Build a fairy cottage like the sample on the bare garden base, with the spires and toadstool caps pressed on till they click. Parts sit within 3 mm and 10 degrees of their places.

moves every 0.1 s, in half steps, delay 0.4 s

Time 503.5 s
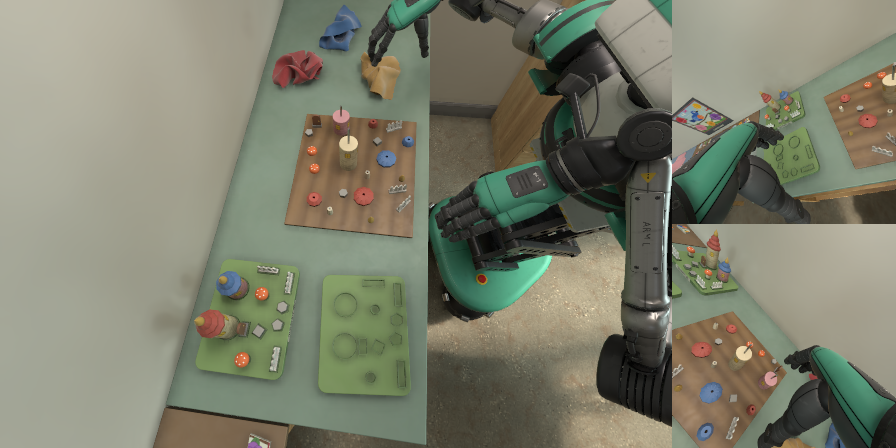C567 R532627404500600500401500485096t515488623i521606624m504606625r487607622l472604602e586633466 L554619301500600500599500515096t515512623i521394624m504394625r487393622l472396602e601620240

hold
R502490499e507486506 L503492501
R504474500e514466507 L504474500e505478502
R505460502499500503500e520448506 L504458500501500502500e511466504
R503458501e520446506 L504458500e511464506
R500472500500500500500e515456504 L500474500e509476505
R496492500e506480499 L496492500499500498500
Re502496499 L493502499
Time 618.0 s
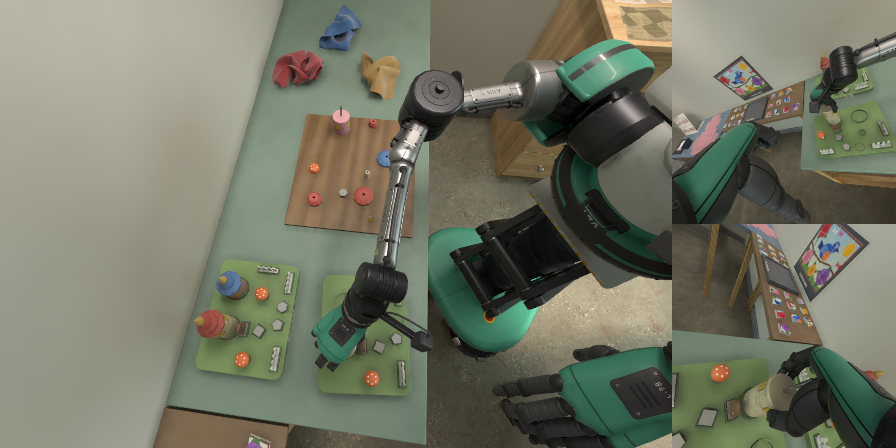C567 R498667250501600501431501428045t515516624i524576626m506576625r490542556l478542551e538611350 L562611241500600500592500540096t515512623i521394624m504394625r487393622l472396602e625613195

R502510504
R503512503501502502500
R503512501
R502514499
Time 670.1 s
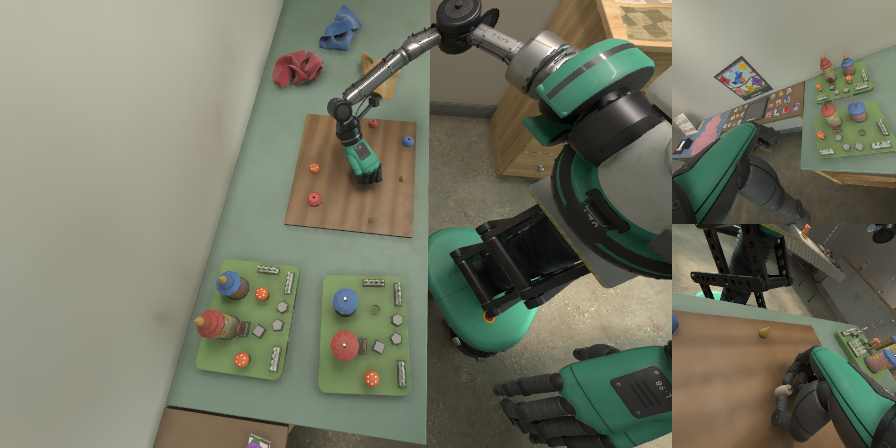C567 R516697368500600500563500422005t517532607i518559609m506544574r490540566l478539560e566622422 L562611241500600500592500540096t515512623i521394624m504394625r487393622l472396602e625613195

Rt500505497i501494497m500500497r500500497
R502492499t500502498i501496498m500500497r500500497l501500497
R501482497t499501499m500500497r500500497
R501466488m500500497r500500497l500500498
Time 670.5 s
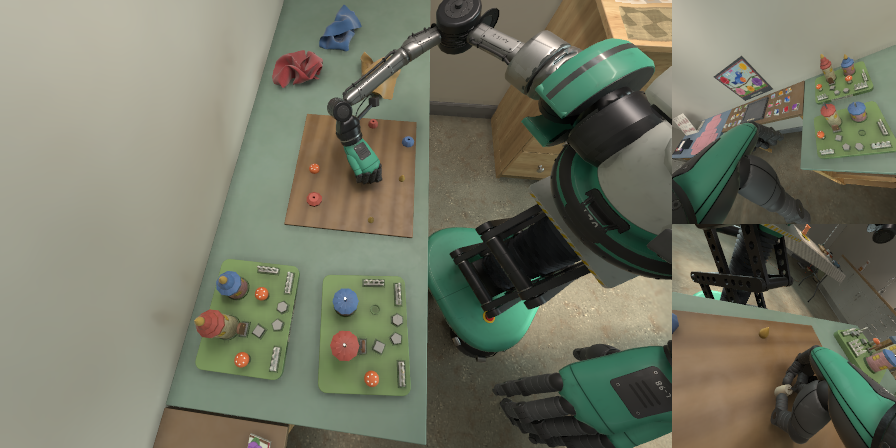C567 R516697368500600500563500422005t518532606i518559608m506544572r490540564l479539558e566622422 L562611241500600500592500540096t515512623i521394624m504394625r487393622l472396602e625613195

R500454476i500496498m500500497l500501498
R501450452r500501498
R501452428e474492481
R501458408
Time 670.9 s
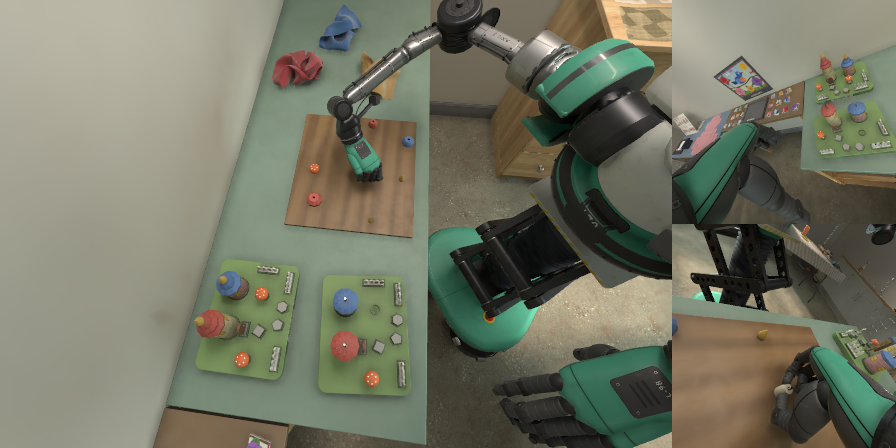C567 R516694367500600500563500422005t518532606i519560608m506544568r490540560l479539555e566621423 L562611241500600500592500540096t515512623i521394624m504394625r487393622l472396602e625613195

R501466397500498500500
R504476394
R503478392
R503484392m500501499r499501499l500501500e454502446
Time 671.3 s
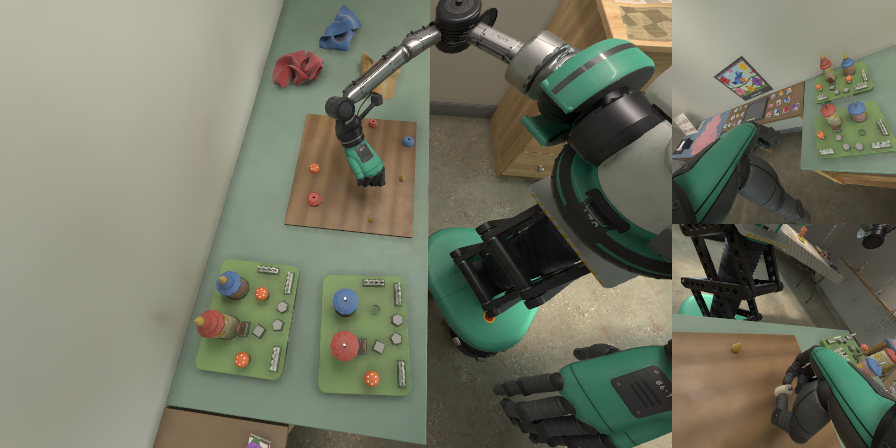C567 R516684353499600501563501422005t518532606i518560608m506544566r491541559l479540553e562620419 L562611241500600500592500540096t515512623i521394624m504394625r487393622l472396602e625613195

R501486393t500502498l500501499e453498438
R500490391t500503498i501495497m500501498e455498432
R502494390r500501498l500500499e456502425
R502498390498498501500t499504498i501494497e461504421
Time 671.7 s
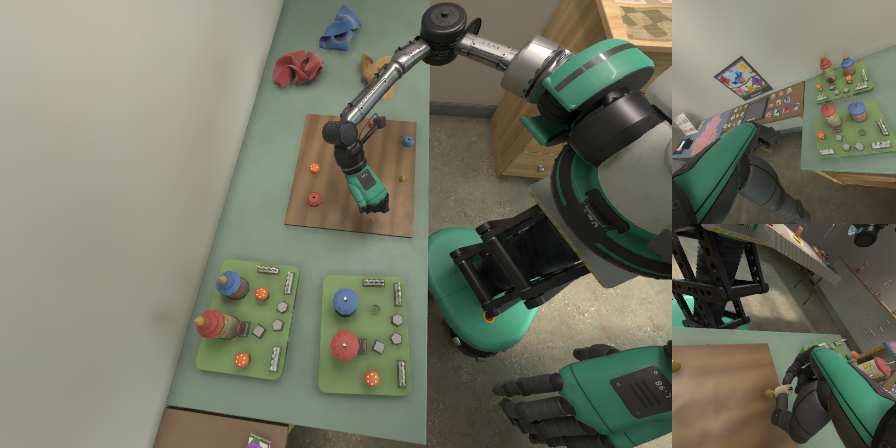C567 R517680331500600501564501423005t518532606i518560608m506544565r490541558l479541553e552621409 L562611241500600500592500540096t515512623i521394624m504394625r487393622l472396602e625613195

R502500390t500505497i502493496m500500499l500500499e466506417
R502506390t500506497i502492496r500501499e470506411
R503512392501500502500
R502516394
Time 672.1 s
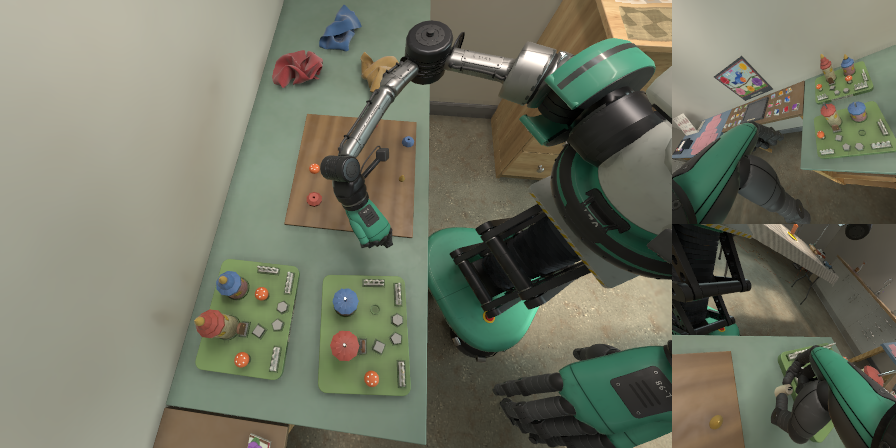C567 R517678308500600501564501423005t518532606i518560608m506545564r490542557l478541552e543621393 L562611241500600500592500540096t515512623i521394624m504394625r487393622l472396602e625613195

R502522401
R502530419498498501500
R500534441
R499532468e503510466
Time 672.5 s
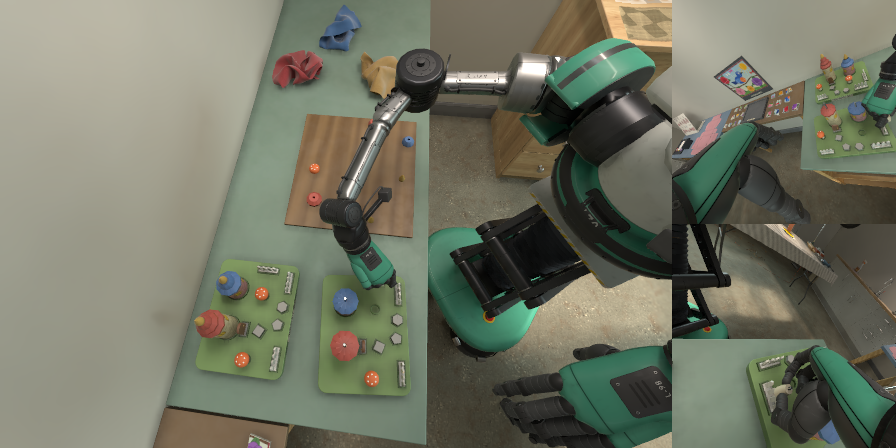C567 R517680285500600502564501424005t518532606i519560608m506545563r490543556l478541551e538623373 L562611241500600500592500540096t515512623i521394624m504394625r487393622l472396602e625613195

R499524487
R498512496t500504497i501493496
Rt500502498i500496497
Rt500501499i500496498m500500501r500500501
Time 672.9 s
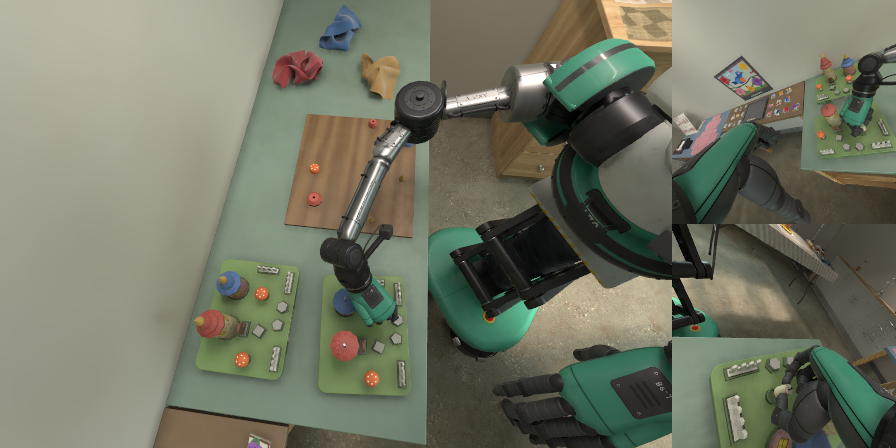C567 R518687272500600501565501424005t518532607i519560608m506545563r490543556l478541551e537626359 L562611241500600500592500540096t515512623i521394624m504394625r487393622l472396602e625613195

Rt499501499l501500501
R501500502m500500502r500499501
R501506502499500503500
R501510502498500505500
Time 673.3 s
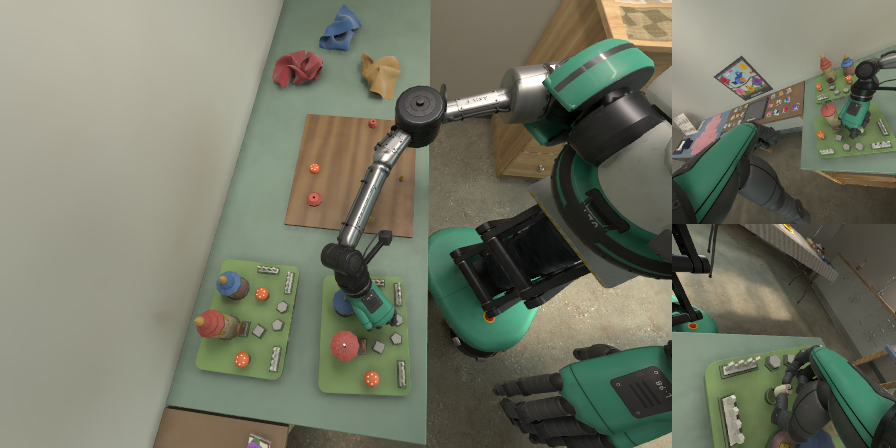C567 R517689271500600501565501424005t518533606i519560608m506545563r490543556l478541551e538627359 L562611241500600500592500540096t515512623i521394624m504394625r487393622l472396602e625613195

R501514502
R499514503
R498516501
R500514500
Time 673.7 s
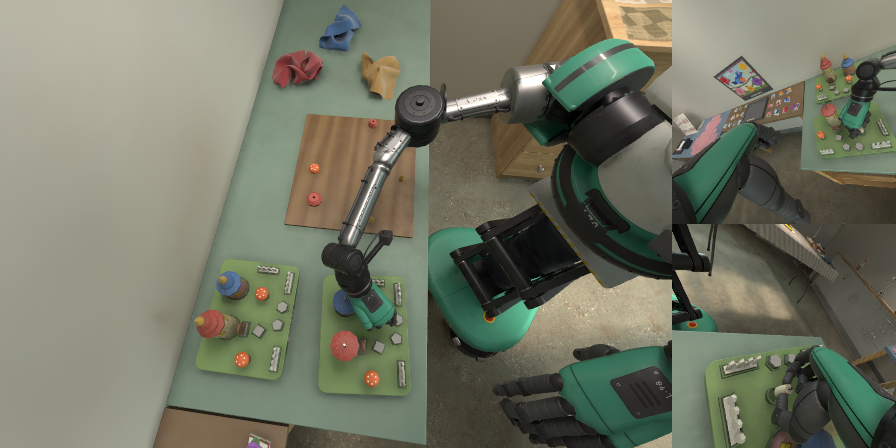C567 R517690271498600500565502424005t518532606i519560608m506545565r490542557l479541552e538627360 L562611241500600500592500540096t515512623i521394624m504394625r487393622l472396602e625613195

R500512500
R500510500
hold
hold
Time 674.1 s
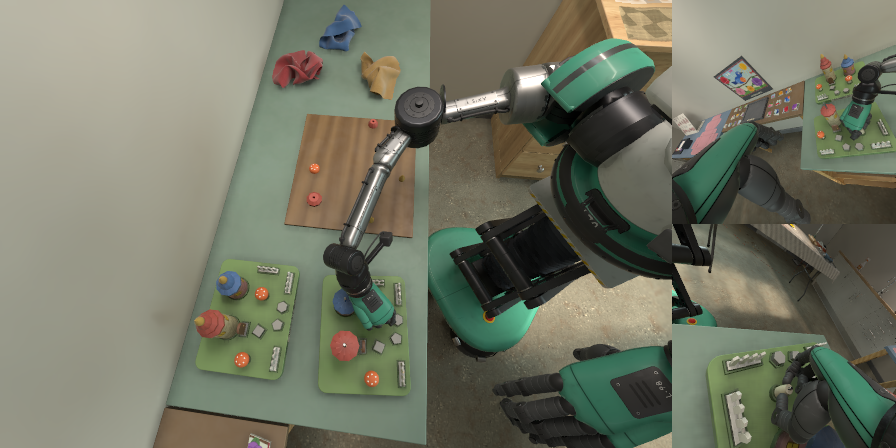C567 R517693271497600500565502424005t518532606i519560608m506545565r490542557l479541552e538629360 L562611241500600500592500540096t515512623i521394624m504394625r487393622l472396602e625613195

hold
Rt500501499i500498499
Rt500500501i500500501
Rt500499500i500501500
